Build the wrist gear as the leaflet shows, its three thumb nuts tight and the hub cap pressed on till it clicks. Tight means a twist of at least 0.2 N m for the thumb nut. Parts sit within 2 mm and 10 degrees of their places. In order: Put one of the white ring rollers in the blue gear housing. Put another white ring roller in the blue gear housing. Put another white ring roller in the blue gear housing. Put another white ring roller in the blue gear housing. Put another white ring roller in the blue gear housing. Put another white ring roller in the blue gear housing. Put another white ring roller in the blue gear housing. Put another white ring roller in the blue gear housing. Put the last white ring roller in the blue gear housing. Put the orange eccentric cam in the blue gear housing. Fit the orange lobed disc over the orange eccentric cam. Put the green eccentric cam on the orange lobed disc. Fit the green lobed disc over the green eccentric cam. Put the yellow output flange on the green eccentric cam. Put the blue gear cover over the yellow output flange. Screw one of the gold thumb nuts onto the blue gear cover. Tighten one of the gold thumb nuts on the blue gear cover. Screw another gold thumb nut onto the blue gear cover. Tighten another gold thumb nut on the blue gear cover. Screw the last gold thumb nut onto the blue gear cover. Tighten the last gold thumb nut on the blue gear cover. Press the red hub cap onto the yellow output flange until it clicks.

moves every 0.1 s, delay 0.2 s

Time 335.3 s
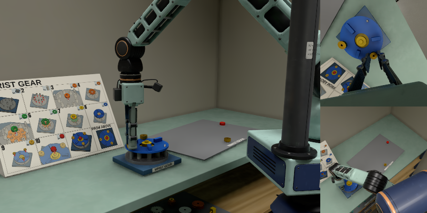C511 R477572491500600500515500401025e537453450

R500500500500538500500
R500500500500531500500
R500500500500522500500
R500500500500512500500
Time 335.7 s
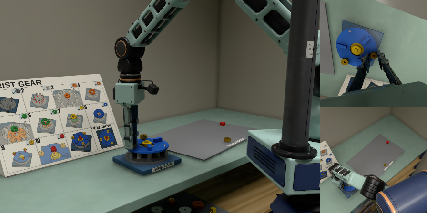C511 R477572491500600500466499406025e534454445

hold
hold
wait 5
R500500500500500500515
R500500500500500500512
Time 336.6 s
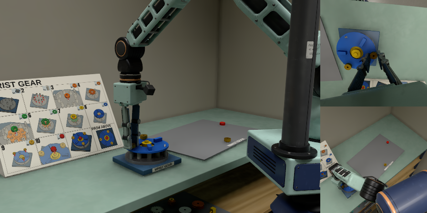C511 R477572491500600499452499412025e534455444

hold
hold
R500500500500499500500
R500500500500493500500
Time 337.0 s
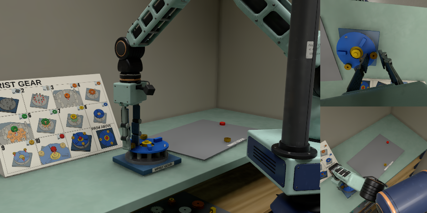C511 R477572491500600499452499412037e534455444

R500499500500485500500
R501499500500473500500
R501500500500463500500
R500500500500456500500
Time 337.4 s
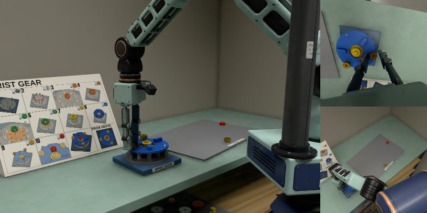C511 R477572491500600499463499407037e534455445

R500500500500451500500
R499500500500448500500
R500500501500449500500
R500500500500449500500
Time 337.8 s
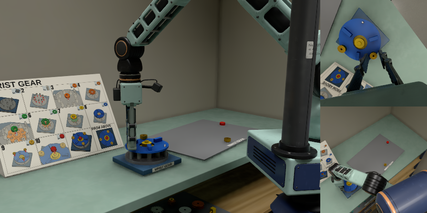C511 R477572491500600500528500404037e537452450

R500500500500449501500
R500500500499448501500
R500500500499448500500
R500499500500449500500
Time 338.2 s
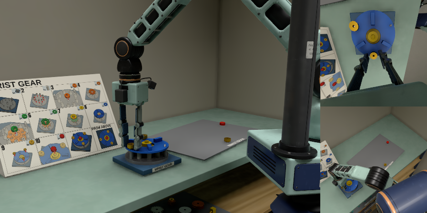C511 R477572491500600500588500452037e539451456

R500499499500449500500e505499510
R500500500500448500500
R500500500500448500500
R500500500500448500500
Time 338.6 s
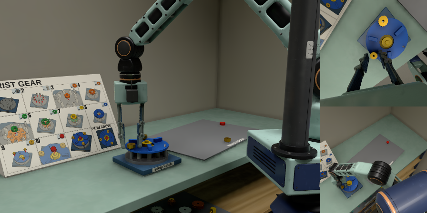C511 R477572491500600500596500529037e542450463

R500500500500447500500
R500500500500448500500
R501500500500448500500
R501500500500448500500
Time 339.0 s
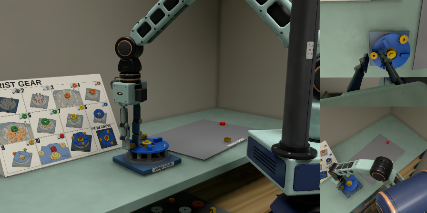C511 R477572491500600500546500589037e544450469

R501500500499448500500
R501500500499448500500
R500500501500449500500
R500500500500448500500
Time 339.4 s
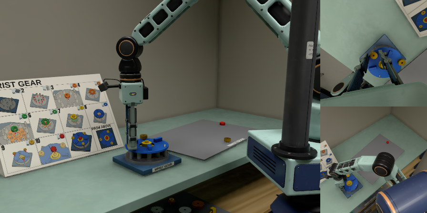C511 R477572491500600499459501591037e548451477

R500500500500449500500
R500500500500449500500
R499500500500448500500e504504512
R499500500500447500500
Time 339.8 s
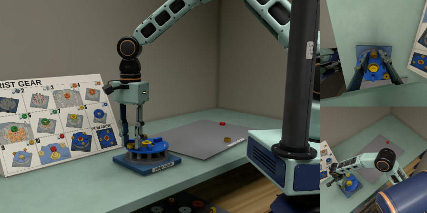C511 R477572491500600500406500535037e550453484

R500501500500449500500
R500501500499448500500
R500500499499447500500
R500500499500449501500
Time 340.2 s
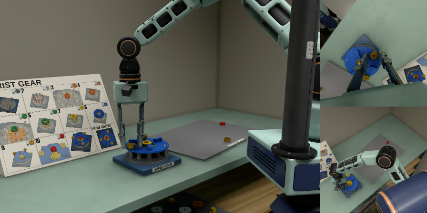C511 R477572491500600500410501457037e552456490

R500500500500450501500
R500500500500457500500
R499500500500470500500
R500501499500484500500
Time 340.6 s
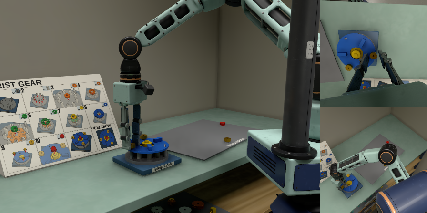C511 R477572491500600500457500410037e554459495

hold
hold
R500500500500500500479
hold
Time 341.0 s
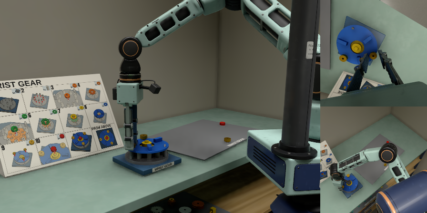C511 R477572491500600500485500401037e554460498

hold
hold
hold
hold
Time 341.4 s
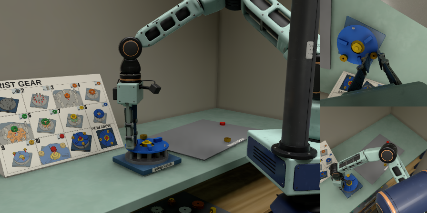C511 R477572491500600500485500401025e554460498

hold
hold
R500500499499508500500
R500500499499517500500
R500500500500527500500
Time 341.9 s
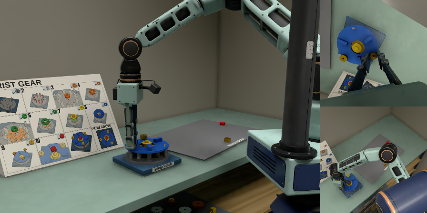C511 R477572491500600500484500401024e554460498

R500500500500535500500
R500500500500539500500
R500499500500540500500
R500500500500540500500
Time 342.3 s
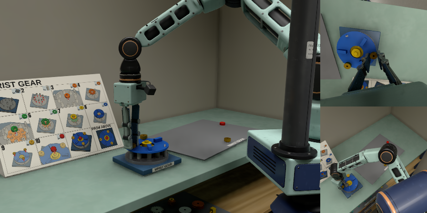C511 R477572491500600500449500414024e553458495

R500500500500539500500
R500500500500539500500
R501499500500539500500
R501499500500539500500
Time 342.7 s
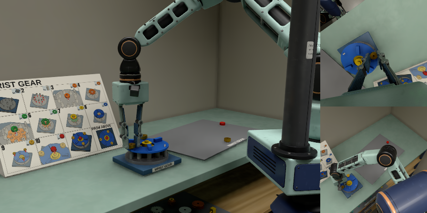C511 R477572491500600500406500465024e551455488

R501499500500539500500
R501499500500540500500
R501500500500539500500
R501500500500539500500
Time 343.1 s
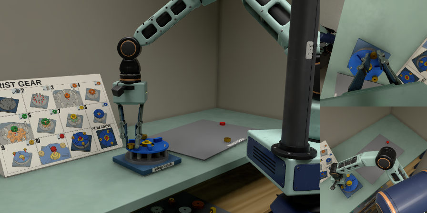C511 R477572491500600500402500517024e550453484

R501500500500539499500
R500500500500539499500
R500500500500540499500
R500500500500539499500
